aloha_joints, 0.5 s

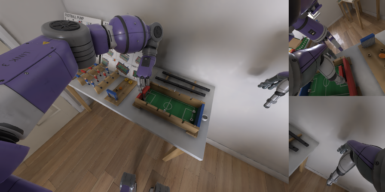R joints 84 75 -46 107 58 -73 45, 539 -396 934, 0 0 -100, 96 -27 0, 96, tips 15 -12 123, 21 106 124, 4 106 125, -13 107 122. L joints 121 18 -99 58 120 -110 -141, 516 108 890, -1 -5 -100, 100 -5 0, 51, tips 15 -2 125, 15 -91 125, 7 -43 74, -10 -40 66. Torso joints 364. Base. Head 14 52. Camera 179 19 1237, 60 15 -78, 25 -97 0
[2.113, 0.310, -1.731, 1.020, 2.094, -1.920, -2.458, 0.53, 0.015, -0.002, 0.125, 0.015, -0.091, 0.125, 0.007, -0.043, 0.074, -0.010, -0.040, 0.066, 1.472, 1.312, -0.809, 1.867, 1.012, -1.278, 0.791, 1.00, 0.015, -0.012, 0.123, 0.021, 0.106, 0.124, 0.004, 0.106, 0.125, -0.013, 0.107, 0.122, 0.364, 0.000, 0.000, 0.000, 0.248, 0.901]

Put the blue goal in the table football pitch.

[2.112, 0.483, -1.711, 1.151, 2.198, -1.769, -2.144, 0.53, 0.015, -0.001, 0.125, 0.015, -0.091, 0.125, 0.007, -0.044, 0.073, -0.010, -0.040, 0.066, 1.474, 1.312, -0.808, 1.868, 1.013, -1.280, 0.790, 1.00, 0.015, -0.012, 0.123, 0.021, 0.106, 0.124, 0.004, 0.106, 0.125, -0.013, 0.107, 0.122, 0.363, 0.000, 0.000, 0.000, 0.248, 0.900]
